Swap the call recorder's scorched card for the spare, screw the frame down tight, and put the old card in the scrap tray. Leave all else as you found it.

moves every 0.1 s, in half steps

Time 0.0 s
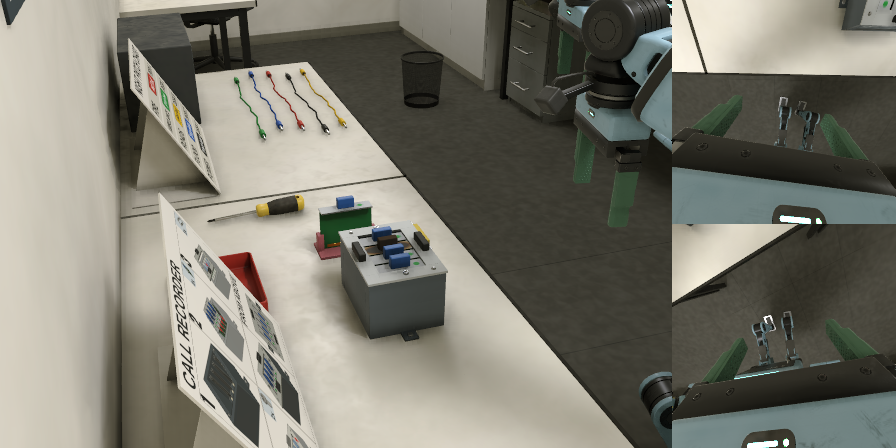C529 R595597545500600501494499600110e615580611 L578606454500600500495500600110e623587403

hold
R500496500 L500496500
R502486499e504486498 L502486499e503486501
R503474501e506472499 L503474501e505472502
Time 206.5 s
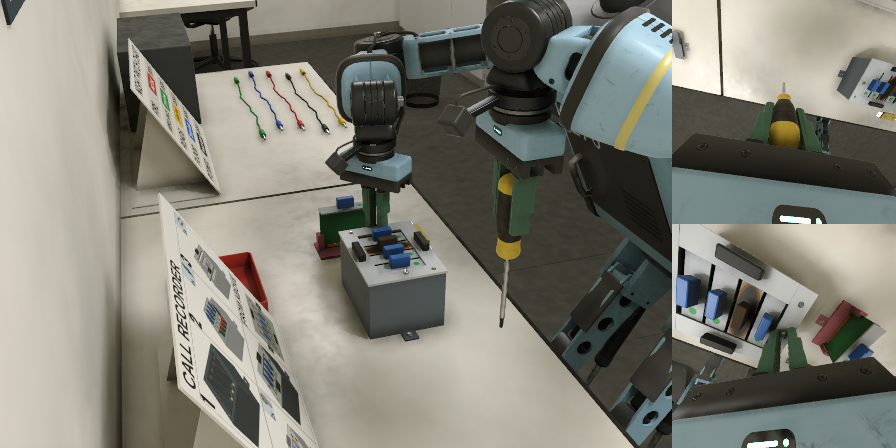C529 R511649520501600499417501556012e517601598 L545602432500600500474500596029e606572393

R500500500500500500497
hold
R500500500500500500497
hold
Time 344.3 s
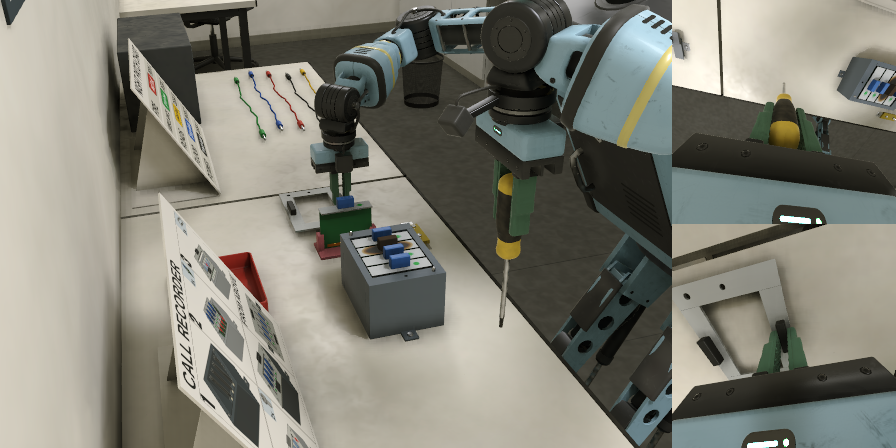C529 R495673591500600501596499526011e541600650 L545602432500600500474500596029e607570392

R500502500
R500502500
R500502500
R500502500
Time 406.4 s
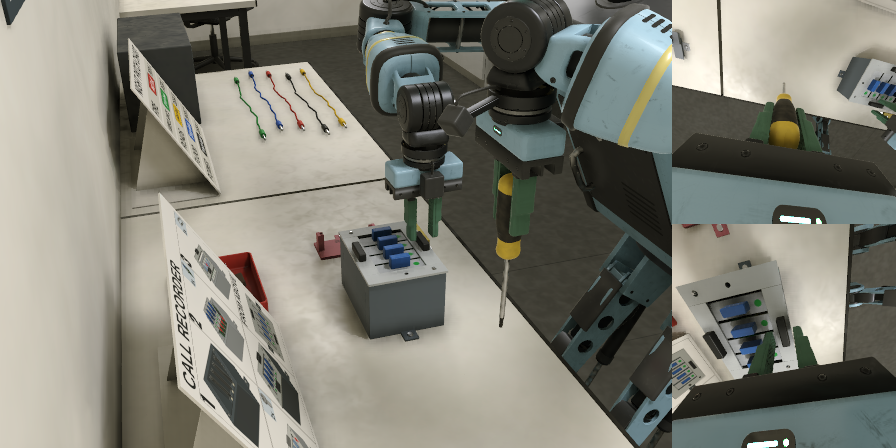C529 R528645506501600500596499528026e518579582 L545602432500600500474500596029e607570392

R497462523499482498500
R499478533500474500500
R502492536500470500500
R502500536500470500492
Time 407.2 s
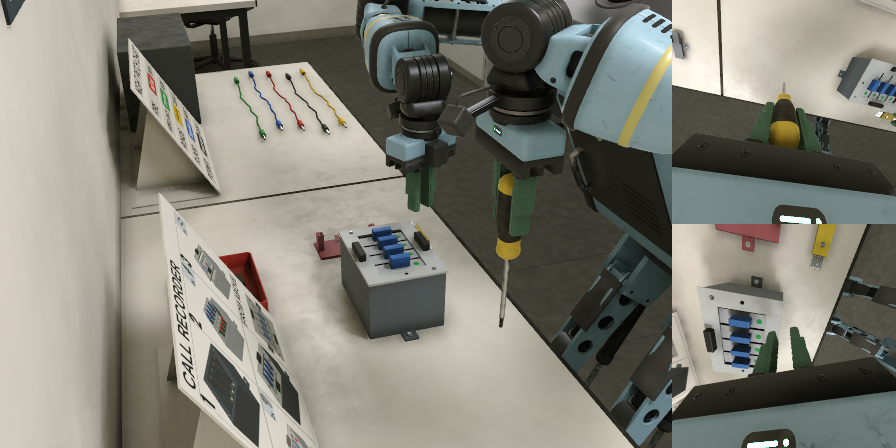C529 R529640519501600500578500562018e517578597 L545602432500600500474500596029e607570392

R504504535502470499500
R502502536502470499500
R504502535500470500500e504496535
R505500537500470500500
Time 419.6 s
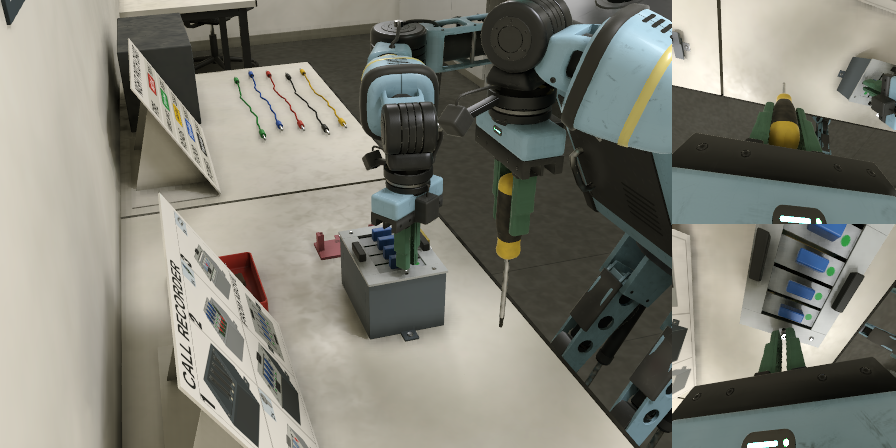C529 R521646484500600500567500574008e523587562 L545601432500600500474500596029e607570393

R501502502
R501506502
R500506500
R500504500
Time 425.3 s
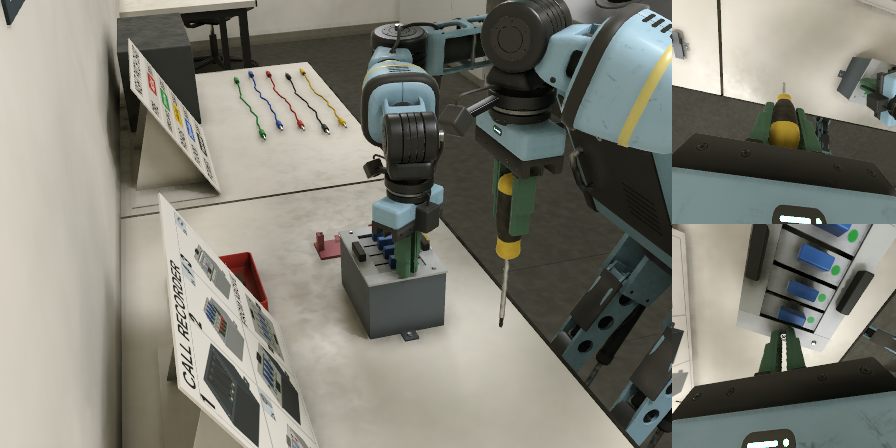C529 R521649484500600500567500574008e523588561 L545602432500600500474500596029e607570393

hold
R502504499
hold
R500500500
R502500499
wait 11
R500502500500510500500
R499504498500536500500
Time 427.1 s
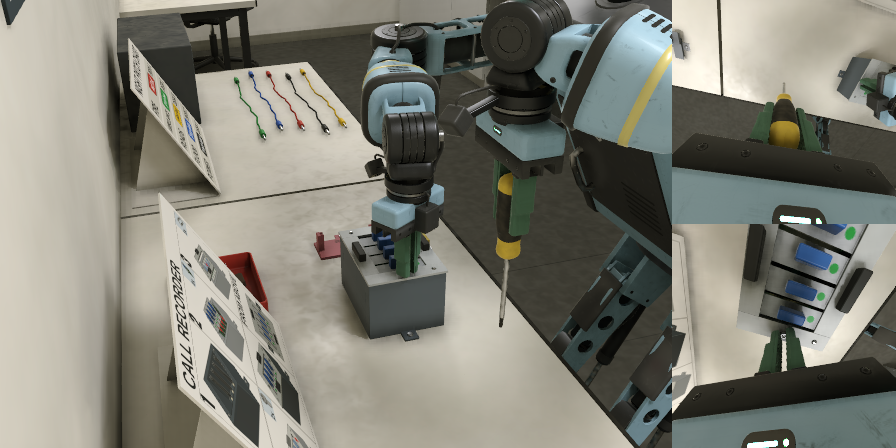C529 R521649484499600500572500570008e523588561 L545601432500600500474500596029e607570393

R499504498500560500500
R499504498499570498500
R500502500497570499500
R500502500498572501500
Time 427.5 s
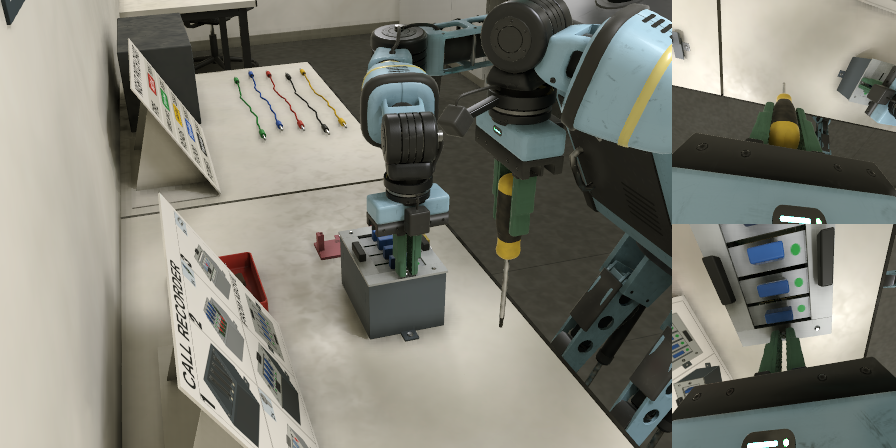C529 R520649484500600500595500532008e523588561 L545602432500600500474500596029e607570393

R500502500500572500500
R500502500500572500500
R500502500500570500500
R498502501499570498500
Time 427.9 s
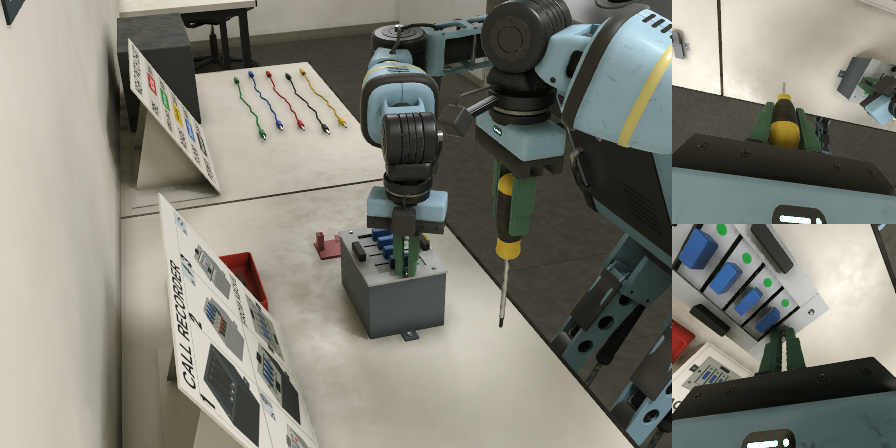C529 R520649484500600500596500471008e523588561 L545602432500600500474500596029e607570392

R498502501499570498500
R500502500500570500500
R501502502500570500500
R501502502500570500500
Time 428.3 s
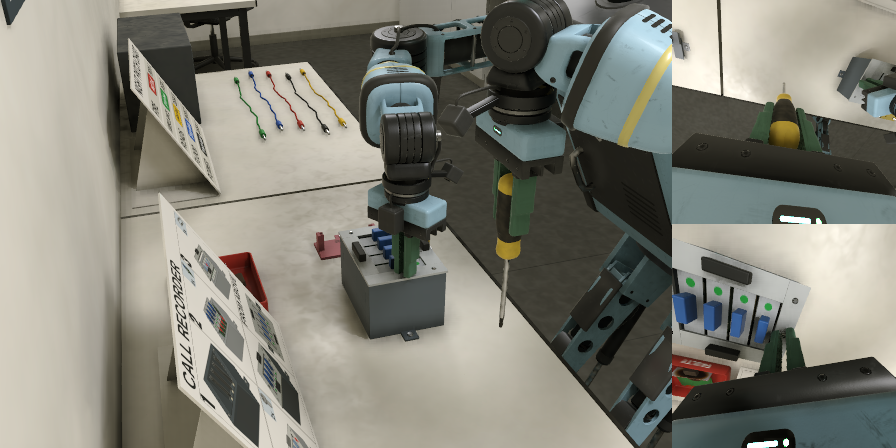C529 R520649485500600499567500426008e523589561 L545602432500600500474500596029e607570393

R501502502500570500500
R501502502500570500500
R501504502500570500500
R501502502500570500500
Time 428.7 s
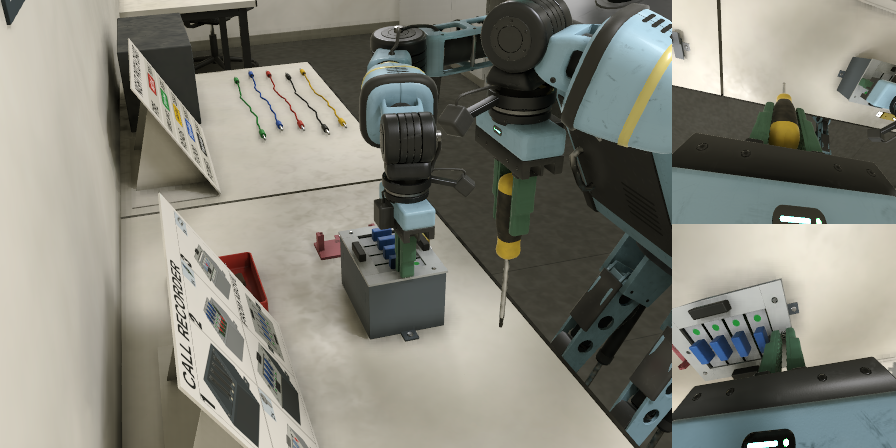C529 R520649485499600499520499402008e523589562 L545602432500600500474500596029e607570393

R501502502500570500500
R501502502500572500500
R501502502499572498500
R501502502499570498500
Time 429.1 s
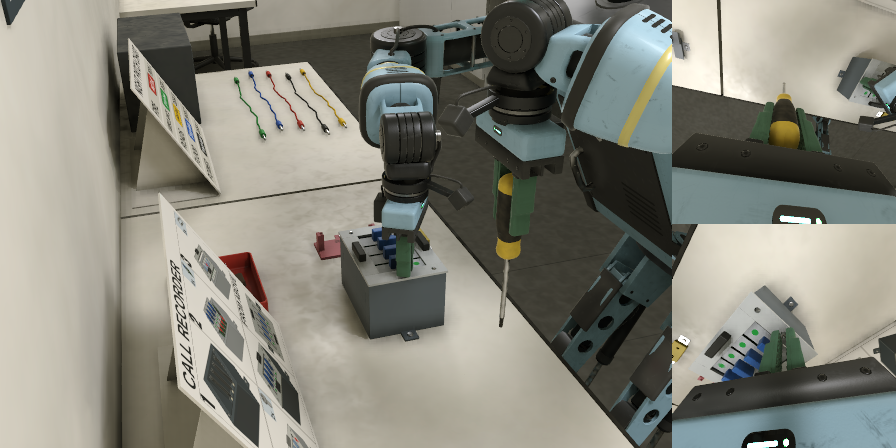C529 R520649485500600499466499406008e523589562 L545602432500600500474500596029e607570393

R501502502500570500500
R501502502500570500500
R500502500500560500500
R500502500500534500500
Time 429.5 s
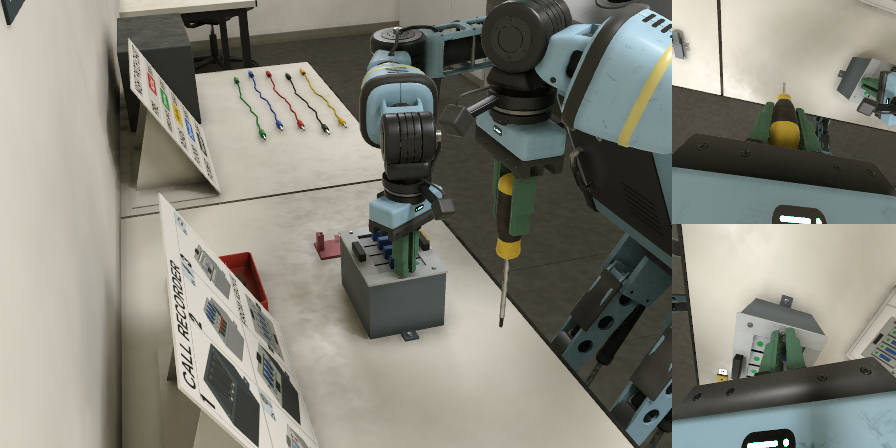C529 R520649485499600500429499429008e523590562 L545602432500600500474500596029e607570393

hold
R500502500
R500502500500500500500
hold
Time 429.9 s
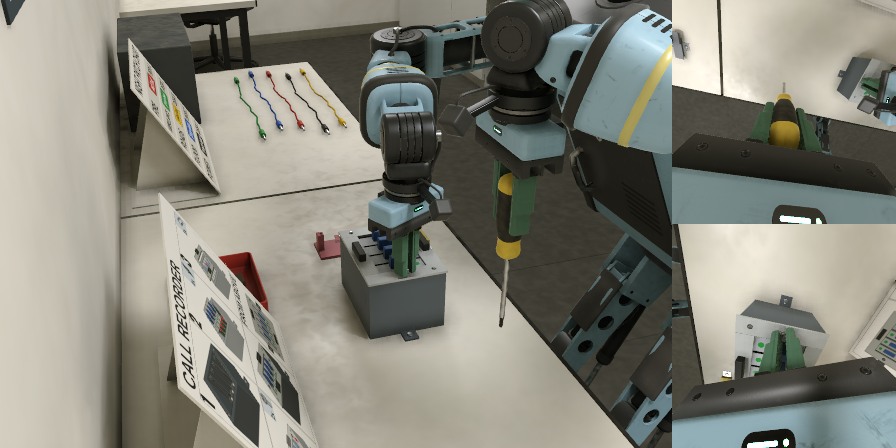C529 R520649485499600500426499433008e523590562 L545602432500600500474500596029e607570393

hold
R500500500
hold
R500498500
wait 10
R500496500500500500507
hold
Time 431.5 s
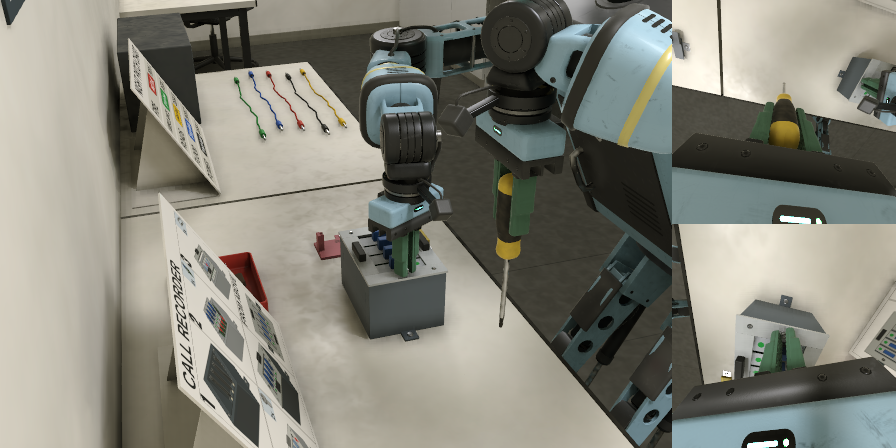C529 R520649485499600500426499433010e523590562 L545602432500600500474500596029e607570393

hold
hold
R502502499
hold
R504500498
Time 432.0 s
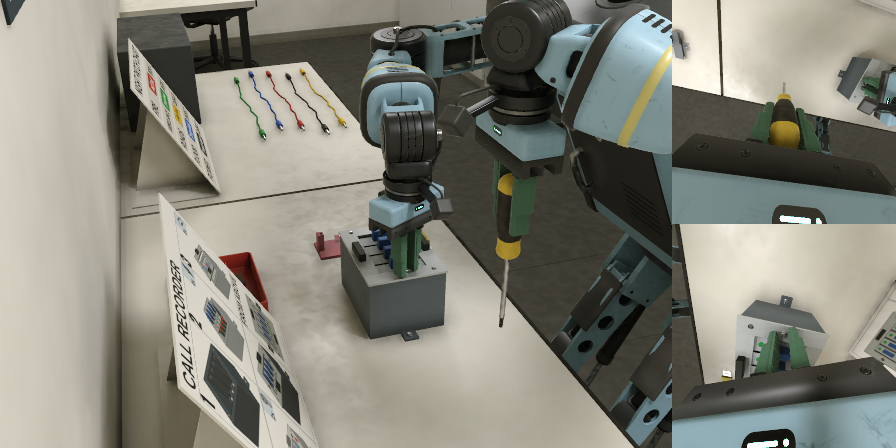C529 R521649485499600500426499433015e523590562 L545602432500600500474500596029e607570393

hold
hold
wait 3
R500500500500500500497
hold
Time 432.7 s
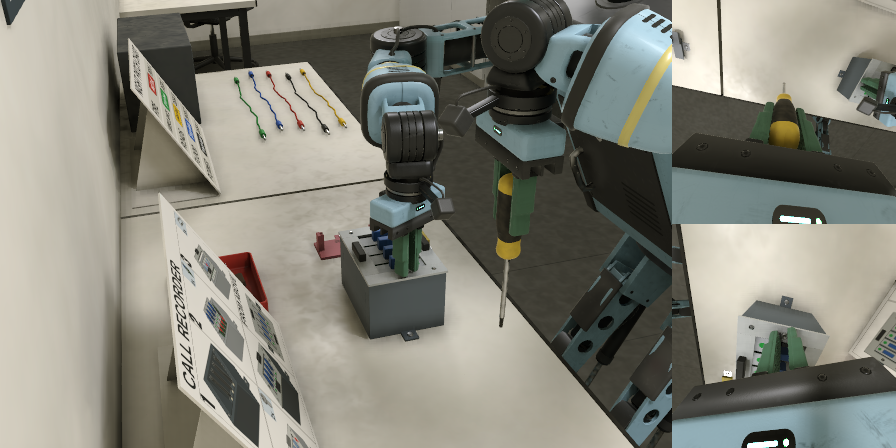C529 R521649485499600500426499433012e523589562 L545602432500600500474500596029e607570392

R500500500500500500497
hold
R500500500500500500497
hold
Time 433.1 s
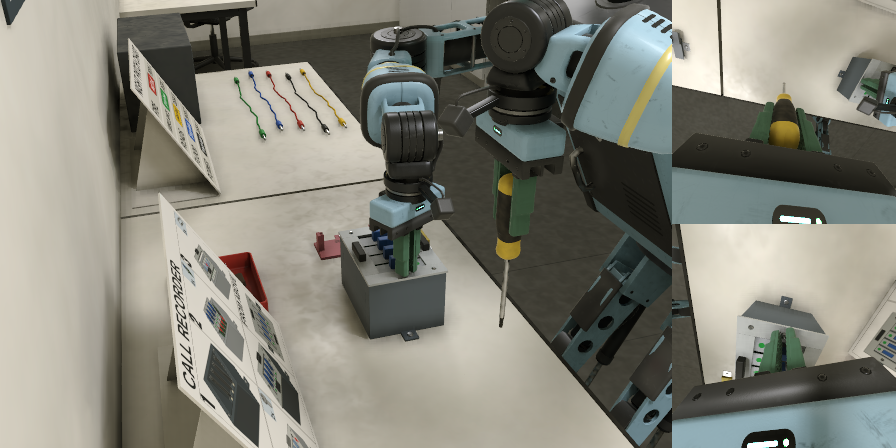C529 R521649485499600499426499433008e523589562 L545602432500600500474500596029e607570392

hold
hold
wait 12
R500500500500500500507
hold
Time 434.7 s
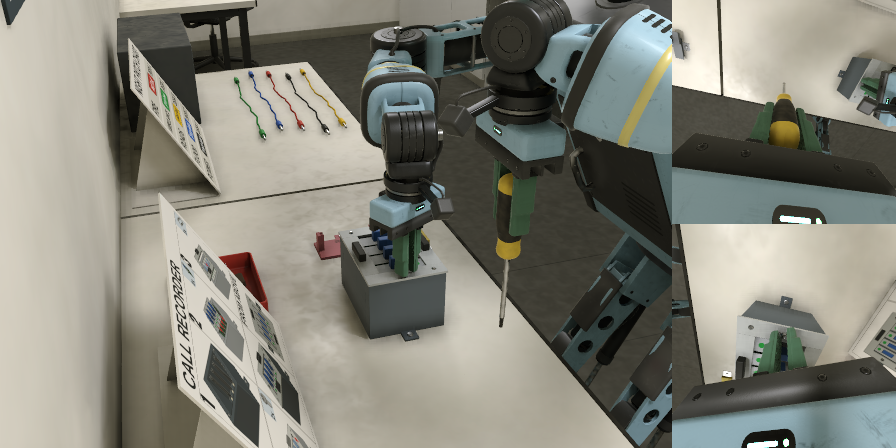C529 R521649485499600499426499433010e523589562 L545602432500600500474500596029e607570393

hold
hold
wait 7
R500500500500486500500
R500500500500462500500
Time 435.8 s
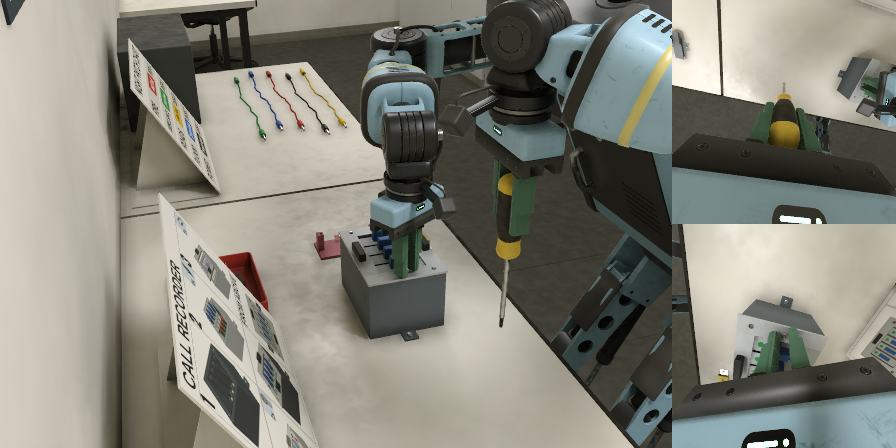C529 R521649485499600499432499427015e523589562 L545602432500600500474500596029e607570393

R500500500500446500500
R500500500500440500500
R500500500500438500500
R500500500500438500500
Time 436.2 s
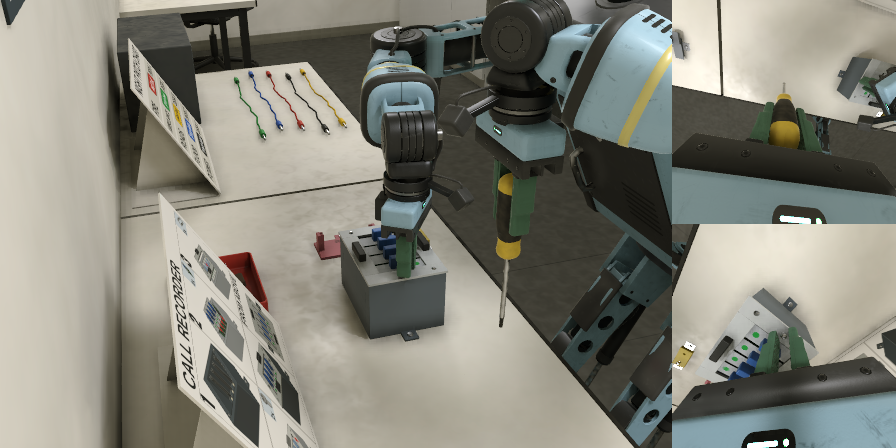C529 R521649485499600499472499404015e523589562 L545602432500600500474500596029e607570393

R500500500501440502500
R500500500501440502500
R500500500500440500500
R500500500500440500500
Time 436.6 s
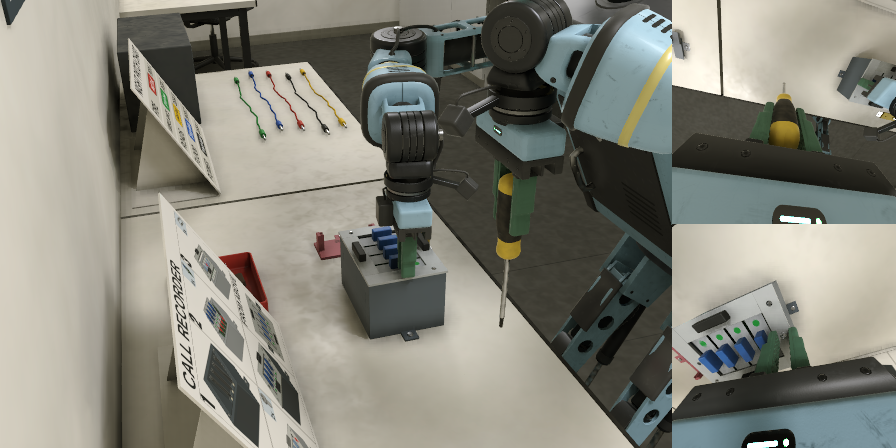C529 R520649485499600499517499402015e523589562 L545602432500600500474500596029e607570393

R500500500500440500500
R500500500502440499500
R500500500502440499500
R500500500500440500500
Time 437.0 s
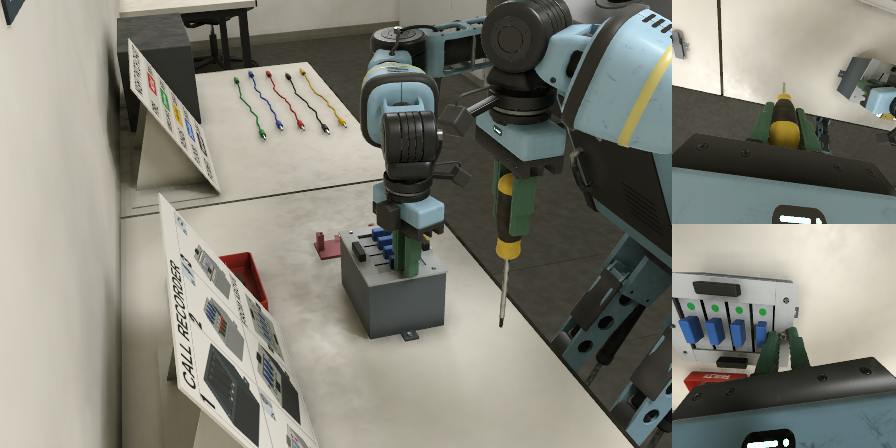C529 R520649485500600500559500420015e523589561 L545602432500600500474500596029e607570393

R501500502500438500500
R501500502500438500500
R500500500500440500500
R499500498500440500500
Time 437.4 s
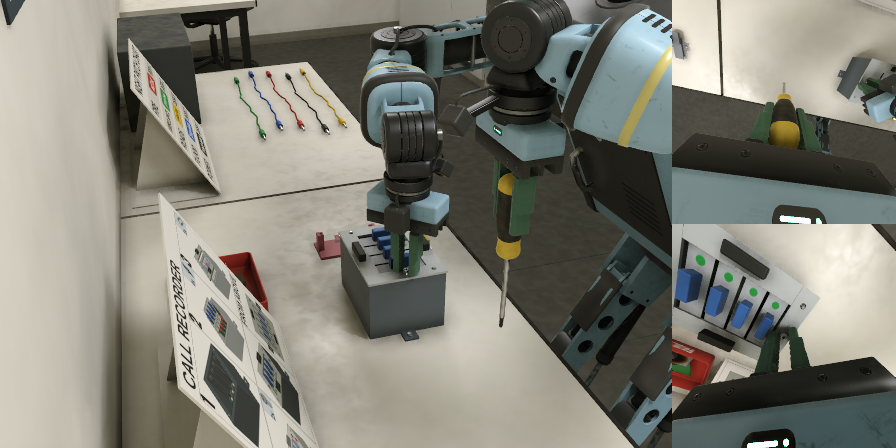C529 R520649485500600500589500455015e523589562 L545602432500600500474500596029e607570393

R499500498500440500500
R500500500500440500500
R500500500500440500500
R500500500500440500500
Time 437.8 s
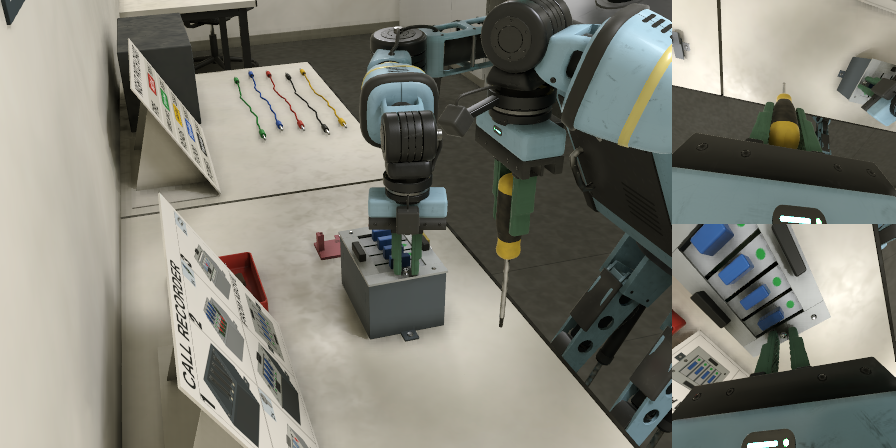C529 R520649484500600500600500500015e523589562 L545602432500600500474500596029e607570392

R500500500501440502500
R500500500501440502500
R501500502500438500500
R501500502500440500500
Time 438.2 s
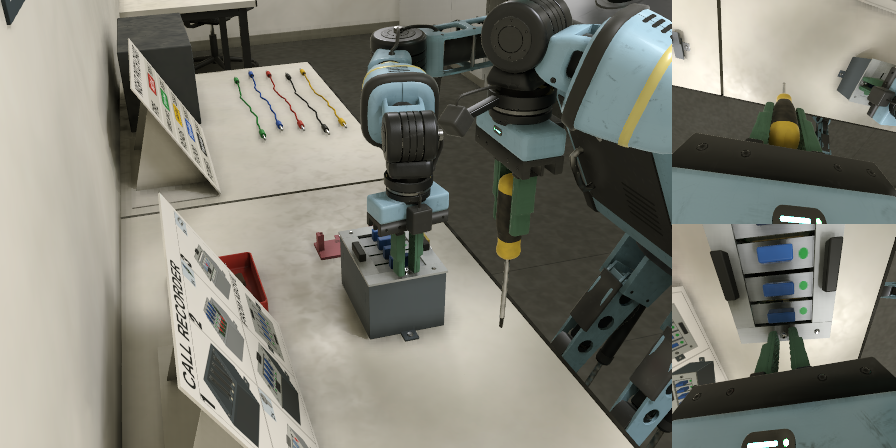C529 R520649485500600500589500545015e523589562 L545602432500600500474500596029e607570392

R500500500500440500500
R500500500500454500500
R500500500500478500500
hold
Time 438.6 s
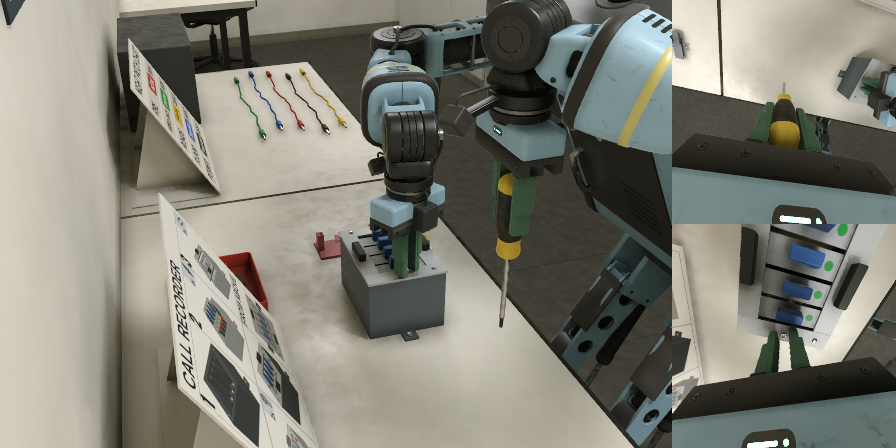C529 R520649484499600500574501568015e523589562 L545602432500600500474500596029e607570392

hold
hold
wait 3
R500500500500500500497
hold
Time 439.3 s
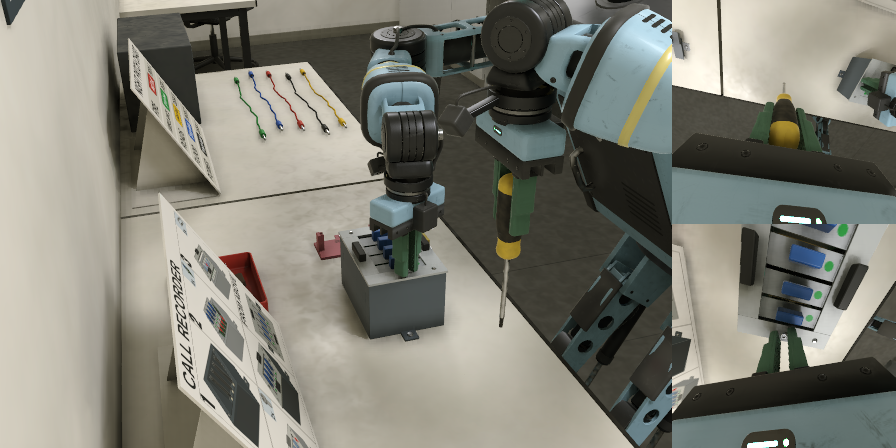C529 R520649484499600500574501567012e523589562 L545602432500600500474500596029e607570393

R500500500500500500497
hold
R500500500500500500497
hold
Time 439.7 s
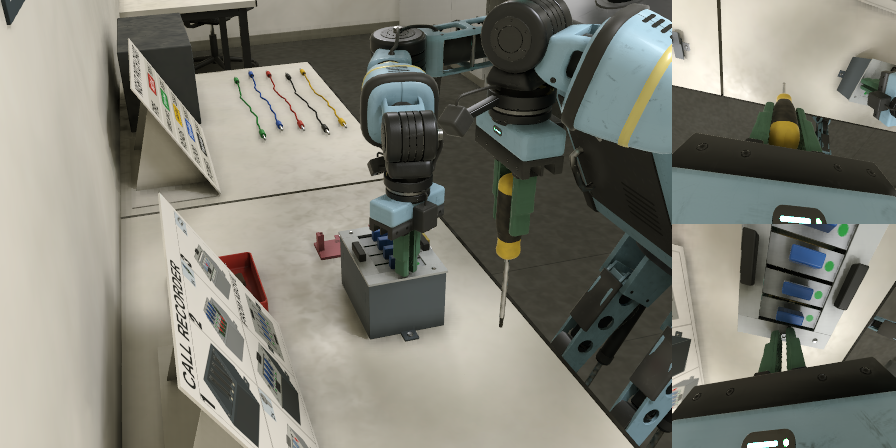C529 R520649484499600500574501567008e523589562 L545602432500600500474500596029e607570392

hold
hold
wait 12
R500500500500508500500
R500500500500520500500
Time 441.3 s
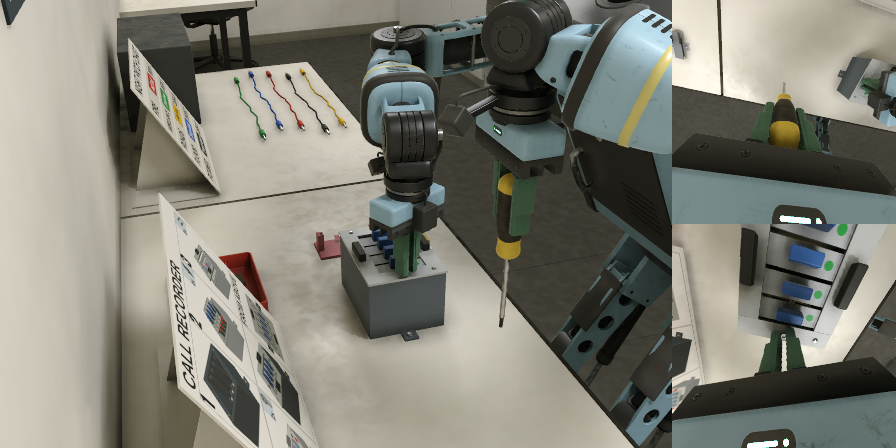C529 R520649484500600500576501566008e523589562 L545602432500600500474500596029e607570392

R500500500500528500500
R500500500500530500500
R500500500500530500500
R500500500500530500500
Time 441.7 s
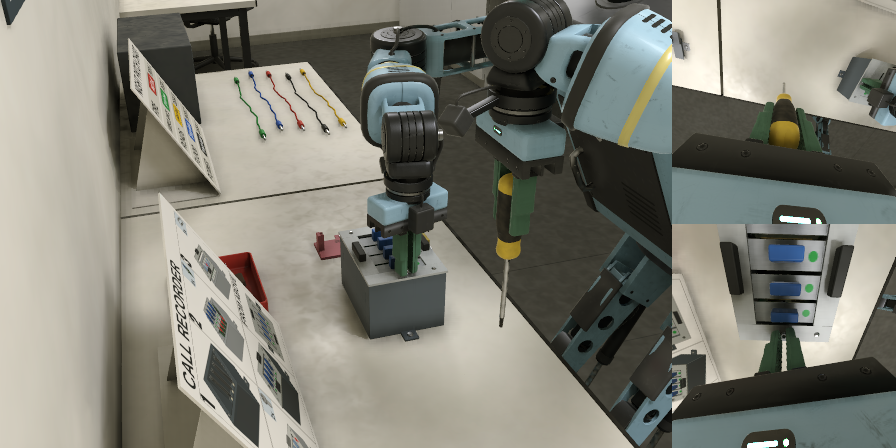C529 R520649484499600500588501547008e523589562 L545602432500600500474500596029e607570392

R500500500500530500500
R500500500500530500500
R500500500499530498500
R500500500499530498500
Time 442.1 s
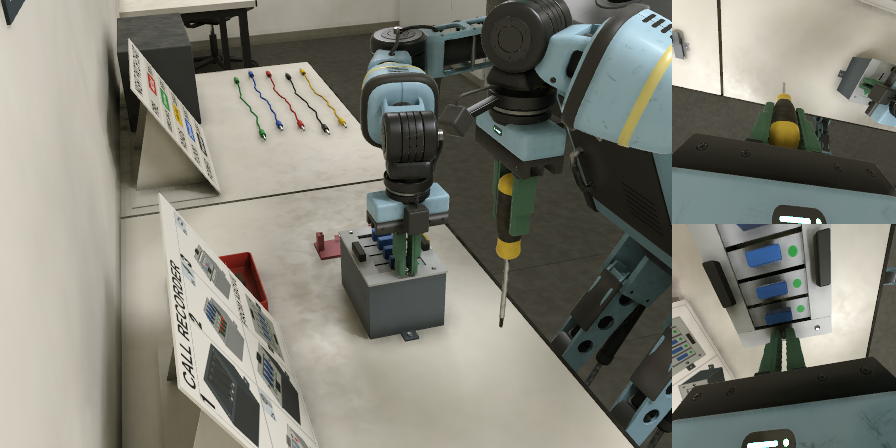C529 R520649485500600500597500526008e523590562 L545602432500600500474500596029e607570393

R500500500500530500500
R500500500500530500500
R500500500500530500500
R500500500500530500500
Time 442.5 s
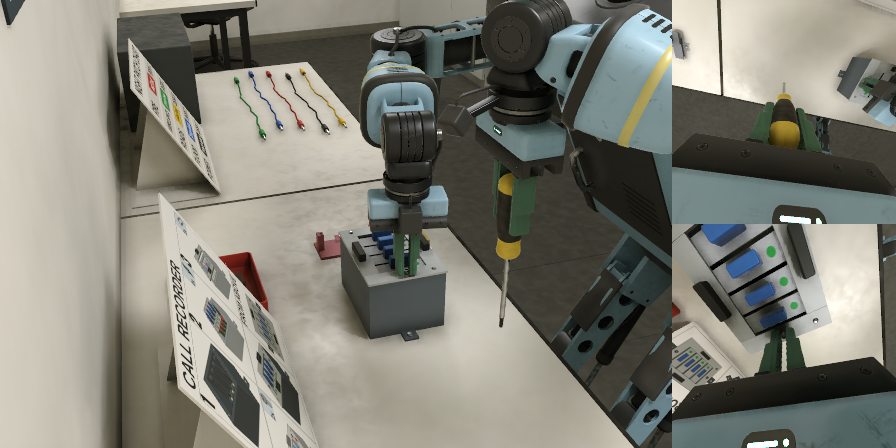C529 R520649485500600500600500502008e523590562 L545602432500600500474500596029e607570392

R500500500500530500500
R500500500500530500500
R500500500500530500500
R500500500500530500500
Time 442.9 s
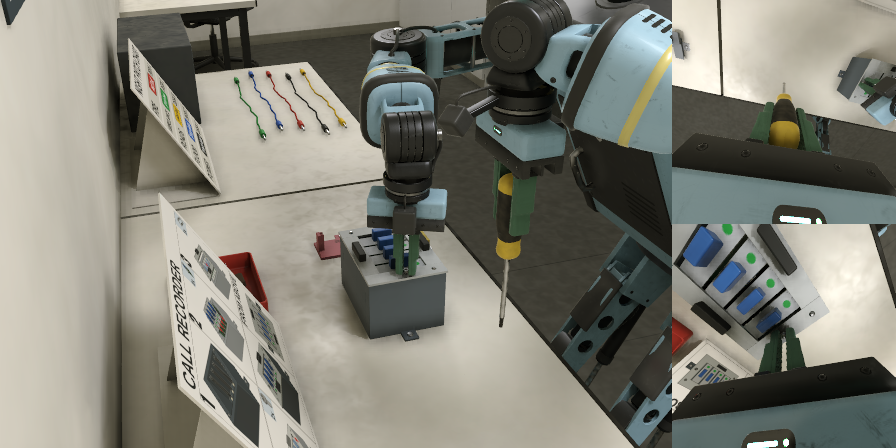C529 R520649485500600500598500479008e523590562 L545602432500600500474500596029e607570392

R500500500500522500500
R500500500500510500500
hold
hold
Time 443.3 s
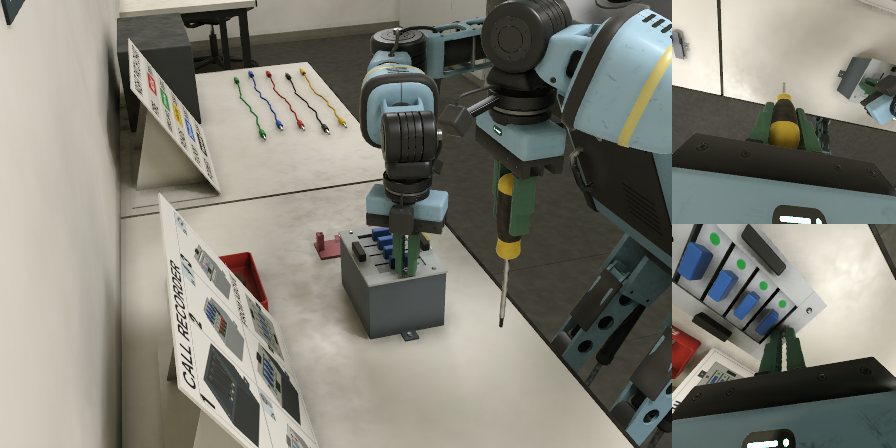C529 R520649485500600500595500469008e523590562 L545602432500600500474500596029e607570393

R500500500500518500500
R500500500498550501500
R500500500498572501500
R500500500500578500500
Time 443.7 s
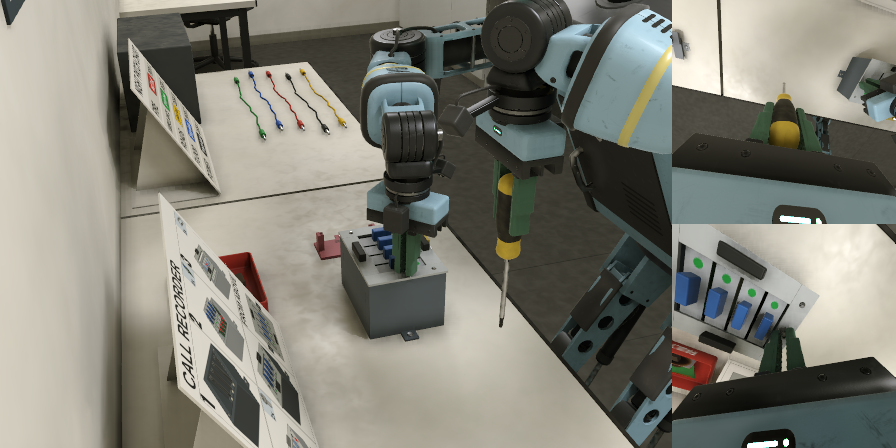C529 R520649485500600499580500441008e523590562 L545602432500600500474500596029e607570393

R500500500500578500500
R500500500500578500500
R500500500500580500500
R500500500500580500500
